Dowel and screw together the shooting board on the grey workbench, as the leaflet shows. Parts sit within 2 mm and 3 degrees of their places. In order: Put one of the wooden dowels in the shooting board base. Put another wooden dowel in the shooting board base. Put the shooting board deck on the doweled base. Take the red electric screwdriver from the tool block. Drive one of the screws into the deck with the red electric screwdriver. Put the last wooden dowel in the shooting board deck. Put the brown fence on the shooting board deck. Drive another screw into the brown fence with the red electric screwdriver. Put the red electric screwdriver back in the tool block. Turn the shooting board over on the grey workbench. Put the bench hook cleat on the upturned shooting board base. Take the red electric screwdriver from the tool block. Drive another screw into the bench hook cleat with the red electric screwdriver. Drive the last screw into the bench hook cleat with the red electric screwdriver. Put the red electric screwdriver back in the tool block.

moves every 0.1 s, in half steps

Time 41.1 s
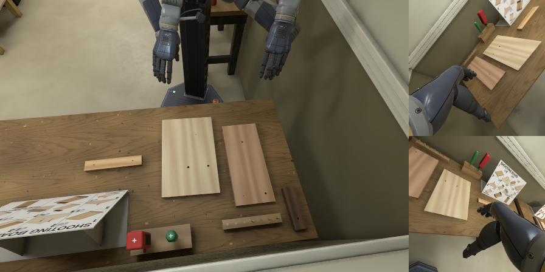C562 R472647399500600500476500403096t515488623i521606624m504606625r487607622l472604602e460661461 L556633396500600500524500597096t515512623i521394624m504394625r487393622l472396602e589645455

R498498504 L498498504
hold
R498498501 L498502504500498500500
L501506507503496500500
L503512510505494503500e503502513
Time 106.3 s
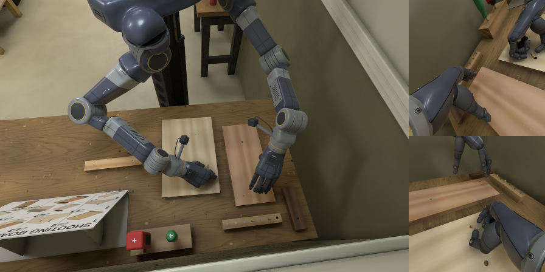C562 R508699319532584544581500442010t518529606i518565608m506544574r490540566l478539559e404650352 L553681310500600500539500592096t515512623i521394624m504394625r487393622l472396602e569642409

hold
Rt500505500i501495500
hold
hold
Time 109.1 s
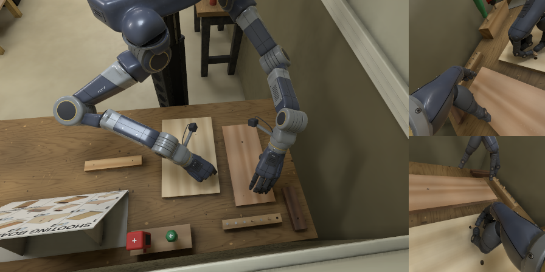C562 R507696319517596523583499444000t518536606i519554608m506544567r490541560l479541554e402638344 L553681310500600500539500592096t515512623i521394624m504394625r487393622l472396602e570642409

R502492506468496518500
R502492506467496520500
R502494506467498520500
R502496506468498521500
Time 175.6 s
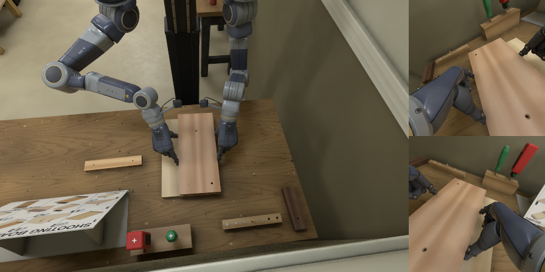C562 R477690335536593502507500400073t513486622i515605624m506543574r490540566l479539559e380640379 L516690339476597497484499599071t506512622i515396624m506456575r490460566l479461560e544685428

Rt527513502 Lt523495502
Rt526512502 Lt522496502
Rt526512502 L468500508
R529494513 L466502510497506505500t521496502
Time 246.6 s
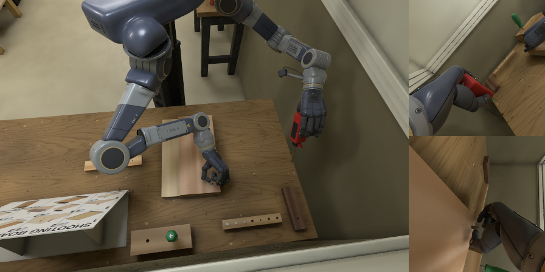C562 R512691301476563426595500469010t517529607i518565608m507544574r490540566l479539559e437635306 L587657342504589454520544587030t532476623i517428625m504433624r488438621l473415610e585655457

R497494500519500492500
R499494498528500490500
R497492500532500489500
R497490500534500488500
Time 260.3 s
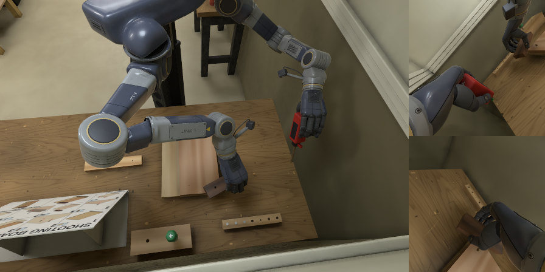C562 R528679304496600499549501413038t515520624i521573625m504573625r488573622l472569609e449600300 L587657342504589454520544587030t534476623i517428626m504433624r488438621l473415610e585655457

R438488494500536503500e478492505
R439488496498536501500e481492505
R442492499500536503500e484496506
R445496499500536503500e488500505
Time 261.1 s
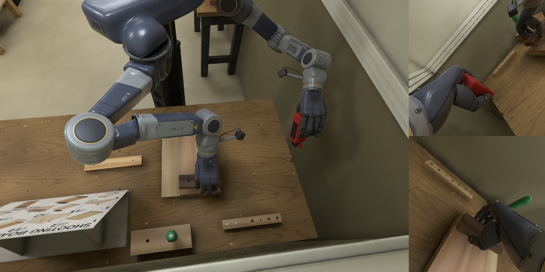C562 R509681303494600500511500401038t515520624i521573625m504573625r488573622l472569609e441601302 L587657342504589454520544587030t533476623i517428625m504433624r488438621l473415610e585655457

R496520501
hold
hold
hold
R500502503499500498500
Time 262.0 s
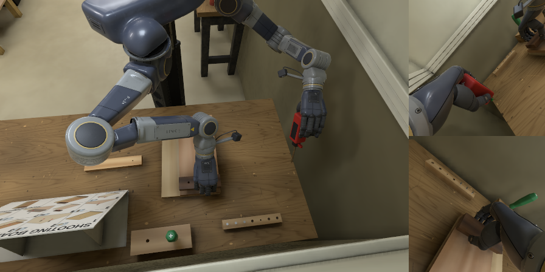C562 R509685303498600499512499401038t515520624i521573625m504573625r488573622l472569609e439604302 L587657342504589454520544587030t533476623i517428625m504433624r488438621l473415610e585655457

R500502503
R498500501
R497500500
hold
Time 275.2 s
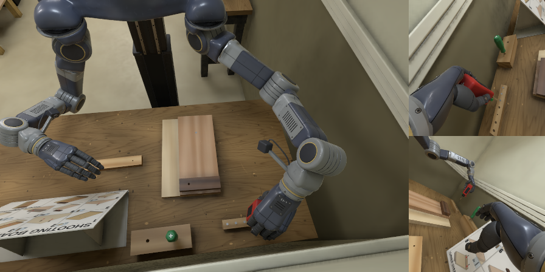C562 R417657304559577475571436470075t515501624i521592625m504592625r487592622l472594608e363678384 L541647270499600498561502579030t532476623i518427626m503433624r487438620l473415610e561626361

L503528500
L498514501
L498502504
Lr500501500
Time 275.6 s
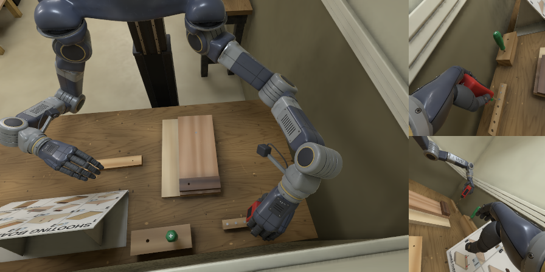C562 R417657304559577475571436470075t515501624i521592625m504592625r487592622l472594608e363678384 L541651270499600498561502579030t532476623i518427626m503433624r488439620l473415610e560629361

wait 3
L497496503r499500500
L496496501
hold
hold
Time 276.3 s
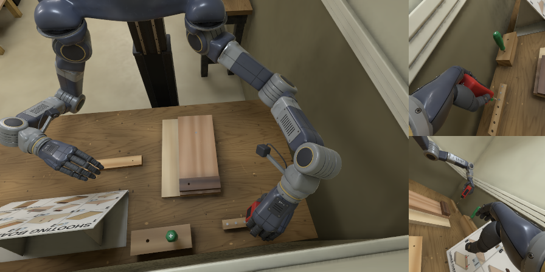C562 R417657304559577475571436470075t515501624i521592625m504592625r487592622l472594608e363678384 L540651270499600498561502579030t532476623i518427626m503433624r487439621l472415610e560629361

hold
L498500501501500502500
L499504498504500505500
L499502498
hold
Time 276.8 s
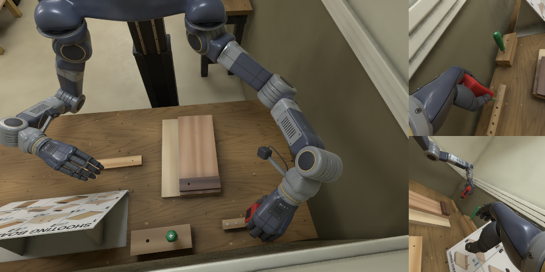C562 R417657304559577475571436470075t515501624i521592625m504592625r487592622l472594608e363678384 L540652269497600500561502579030t532476623i518427626m503433624r487439621l472415610e559629360

hold
hold
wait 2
L500498503
hold
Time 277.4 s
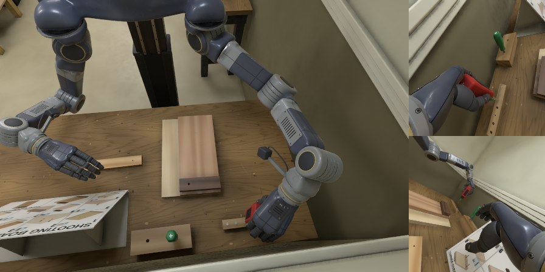C562 R417657304559577475571436470075t515501624i521592625m504592625r487592622l472594608e363678384 L540652269497600500561502579030t532476623i518427626m503433624r487439621l472415610e560629360

hold
hold
L500500503
L498504504
L498506504
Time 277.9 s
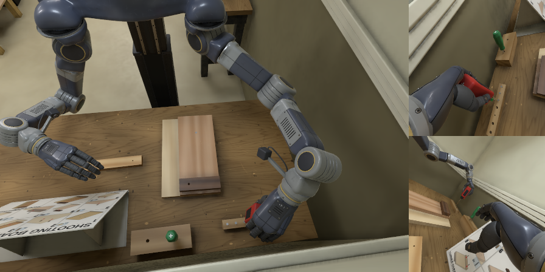C562 R417657304559577475571436470075t515501624i521592625m504592625r487592622l472594608e363678384 L541653270497600500561502579030t532476623i518427626m503433624r487439621l472415610e560629360

L500504503
L500500500
L500500500
L497500500
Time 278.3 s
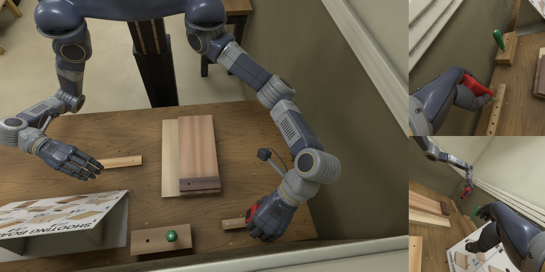C562 R417657304559577475571436470075t515501624i521592625m504592625r487592622l472594608e363678384 L541654269497600500561502579030t532476623i518427626m503433624r487439621l472415610e559630360

L497500503
L497500505
L499500508
L501500507
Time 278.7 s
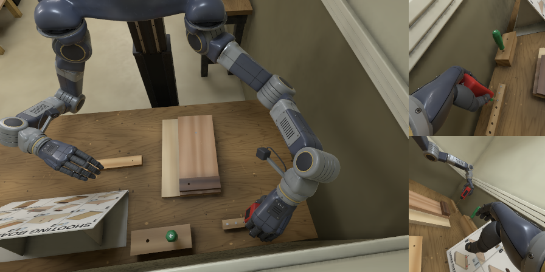C562 R417657304559577475571436470075t515501624i521592625m504592625r487592622l472594608e363678384 L540654270497600500561502580030t532476623i518427626m503433624r487439621l472415610e559630361

L502502506
L501502502
L499504498
L497506500
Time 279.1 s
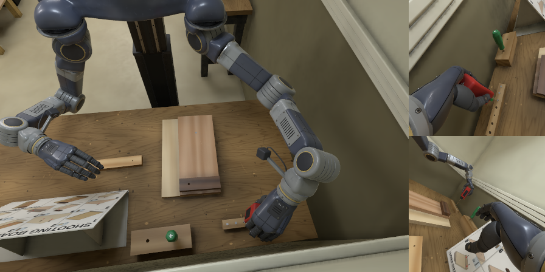C562 R417657304559577475571436470075t515501624i521592625m504592625r487592622l472594608e363678384 L540654270497600500561502579030t532476623i518427626m503433624r487439621l472415610e559630361

L498508501
L501506502
hold
L500500503
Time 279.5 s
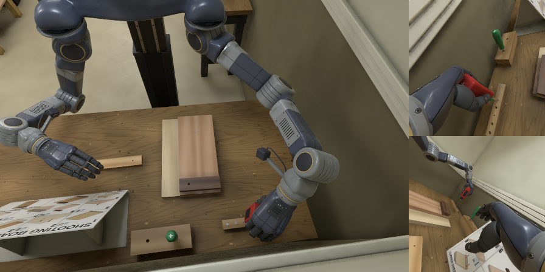C562 R417657304559577475571436470075t515501624i521592625m504592625r487592622l472594608e363678384 L540654270497600500561502580030t532476623i518427626m503433624r487439621l472415610e559630361

L500494503
L500486500
L500474500
L497462503
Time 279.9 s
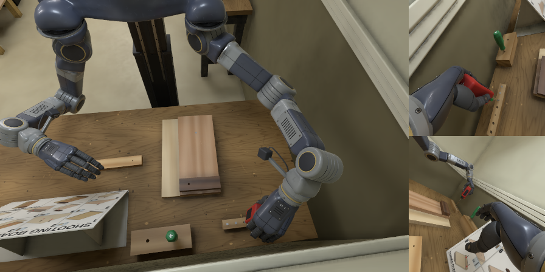C562 R417657304559577475571436470075t515501624i521592625m504592625r487592622l472594608e363678384 L541651269497600500561502580030t532476623i518427626m503433624r487439621l472415610e559629360

L495456504
L497452503
L494454502e498468491
L482464500e497474490
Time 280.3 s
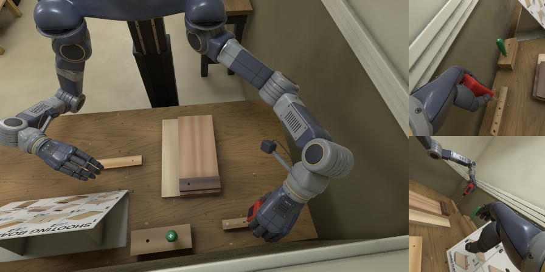C562 R417657304559577475571436470075t515501624i521592625m504592625r487592622l472594608e363678384 L540642269497600500561502580030t532476623i518427626m503433624r487439621l472415610e559624358

L472474500e494486489
L477486501e494494492
L491492502
hold
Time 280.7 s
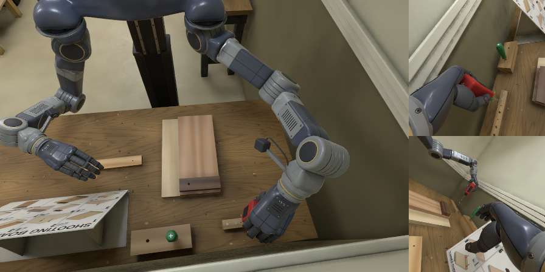C562 R417657304559577475571436470075t515501624i521592625m504592625r487592622l472594608e363678385 L536640269497600500561502579030t532476623i518427626m503433624r487439621l472415610e559622357

hold
L480488514
L458480524
L436476542
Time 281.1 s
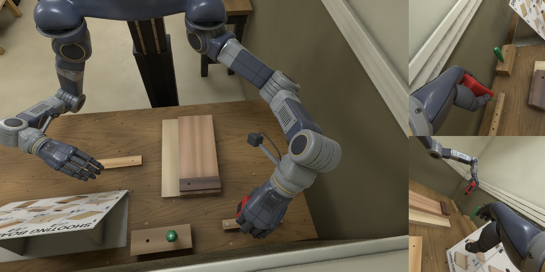C562 R417657304559577475571436470075t515501624i521592625m504592625r487592622l472594608e363678385 L530638272497600500561502580030t532476623i518427626m503433624r487439621l472415610e559623358

L425476557
L419480565e509510514
L416484564e508506509
L412484563500502500500e501502502
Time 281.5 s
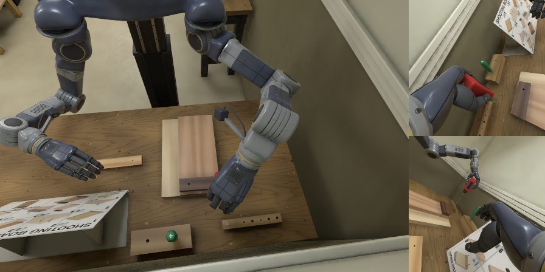C562 R417657304559577475571436470075t515501624i521592625m504592625r487592622l472594608e363678384 L512634286497600500561502579030t532476623i518427626m503433624r487439621l472415610e561625362

L413484561e495498494
L419482559e492494491
L427488556e493494488
L443502544
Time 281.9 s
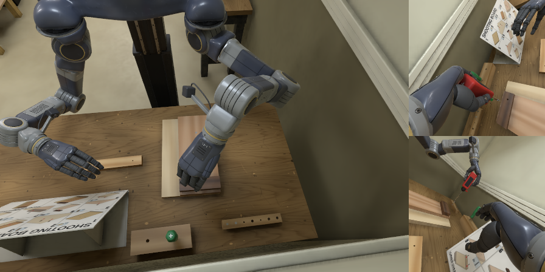C562 R417657304559577475571436470075t515501624i521592625m504592625r487592622l472594608e363678385 L496632296497600499561502579030t532476623i518427626m503433624r487439621l472415610e561625361

L463518531
L483528517
L495530507
L500518503
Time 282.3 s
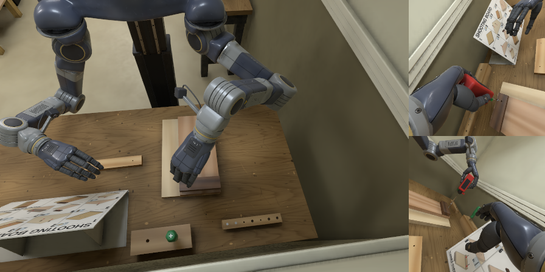C562 R417657304559577475571436470075t515501624i521592625m504592625r487592622l472594608e363678384 L491638300497600500561502579030t532476623i518427626m503433624r487439621l472415610e560629361

L500504503
hold
hold
hold
L500500503
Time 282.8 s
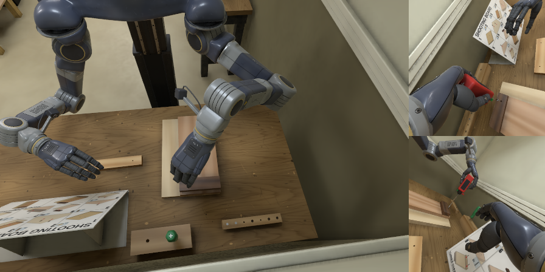C562 R417657304559577475571436470075t515501624i521592625m504592625r487592622l472594608e363678384 L491639300497600500561502579030t532476623i518428626m503433624r487439621l472415610e560630361

L501504504
L499506506
L499506506
L500506503
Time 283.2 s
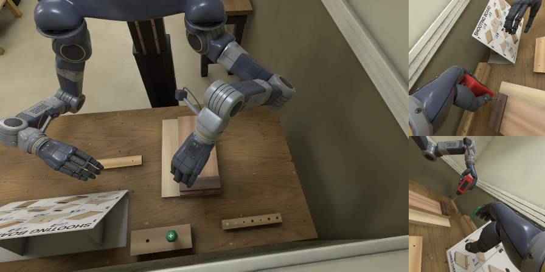C562 R417657304559577475571436470075t515501624i521592625m504592625r487592622l472594608e363678384 L491641301497600500561502579030t532476623i518428626m503433624r487439621l472415610e560631362

L500506503
L500506503
L500506503
L500506503
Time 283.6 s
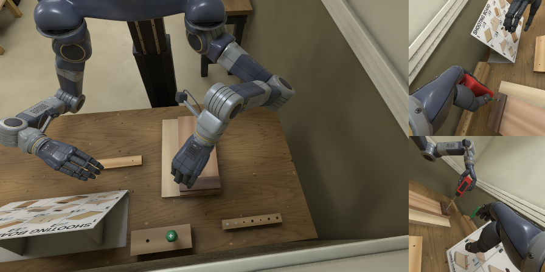C562 R417657304559577475571436470075t515501624i521592625m504592625r487592622l472594608e363678384 L491643301497600500561502579030t532476623i518427626m503433624r487439621l472415610e560632363

L500506503
L500508503
L500508503
L501506504
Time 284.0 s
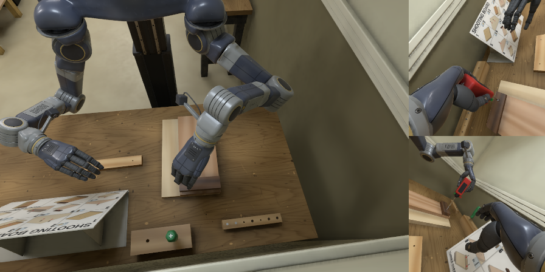C562 R417657304559577475571436470075t515501624i521592625m504592625r487592622l472594608e363678384 L491645301497600500561502579030t532476623i518427626m503433624r487439621l472415610e560634363

L501506504
hold
hold
hold
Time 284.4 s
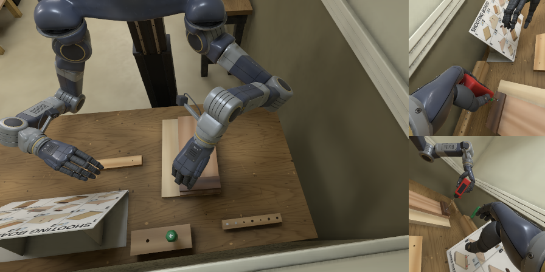C562 R417657304559577475571436470075t515501624i521592625m504592625r487592622l472594608e363678384 L491646301497600500561502579030t532476623i518427626m503433624r487439621l472415610e560635364

L500500503
L500506503
L501510502
L501510502500502500500
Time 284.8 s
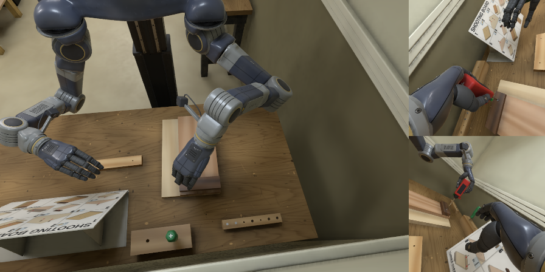C562 R417657304559577475571436470075t515501624i521592625m504592625r487592622l472594608e363678384 L491647301497600499561502579030t532476623i518428626m503433624r487439621l472415610e560636364

L501516502502502499500
L501518502
L501520502
L501522502502502499500
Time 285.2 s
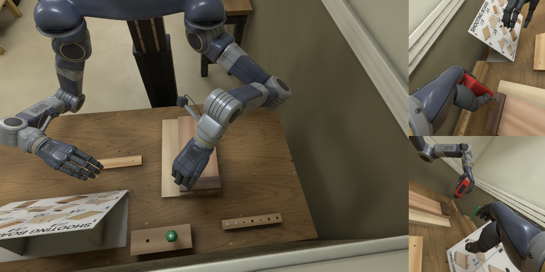C562 R417657305559577475571436470075t515501624i521592625m504592625r487592622l472594608e363678384 L491648301496600499562503579030t533475623i518428625m503434623r487439621l472415610e560637365

Lt489460482m501509497r501500500
L504522502503502497500
hold
L501522502
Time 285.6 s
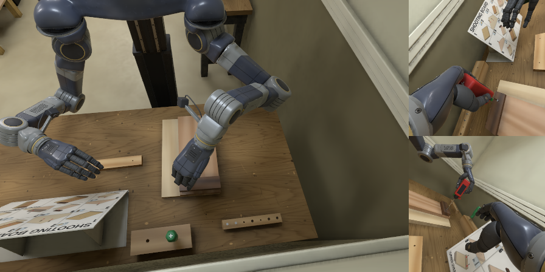C562 R417657305559577475571436470075t515501624i521592625m504592625r487592622l472594608e363678384 L491648301496600499562503578029t533475623i518428625m504434623r488439621l473415610e560637365

L503522503
L503522503502504499500
Lr500501500
L504522502
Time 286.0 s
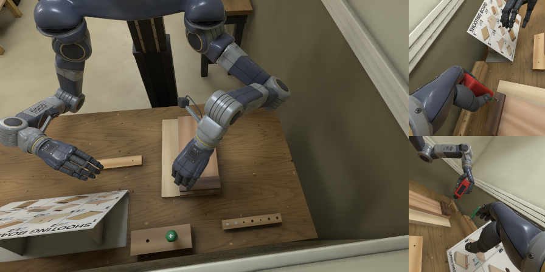C562 R417657305559577475571436470075t515501624i521592625m504592625r487592622l472594608e363678384 L491648301496600499563503578029t533475623i518428625m504434623r488439621l473415610e560637365

L503522503
L503522503r500499500
L503522503
L503522503
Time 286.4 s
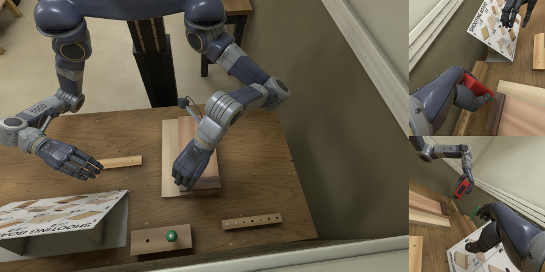C562 R417657305559577475571436470075t515501624i521592625m504592625r487592622l472594608e363678384 L491649301496600499563503578029t534475623i518428625m504434623r488438621l473415610e560638365

L503522503r500501500
L503522503
L503522503
L501524502r500499500
